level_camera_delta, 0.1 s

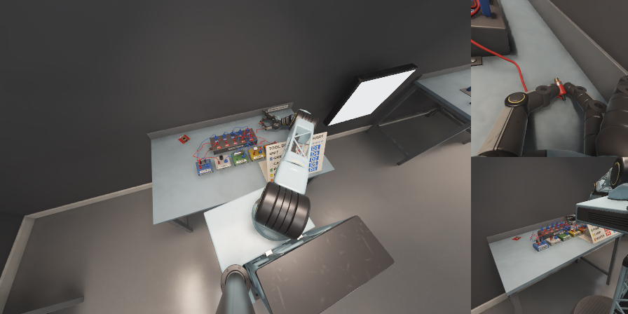R 234 1022 973, -84 48 25, 16 -23 96, 8, tips 0 7 167, 30 126 156, 0 38 181, -30 126 156. Camera 1884, 0 85 53, 100 0 0

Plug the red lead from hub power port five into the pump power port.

R498500499500500500492t500497502i500502498m500491498r500502498
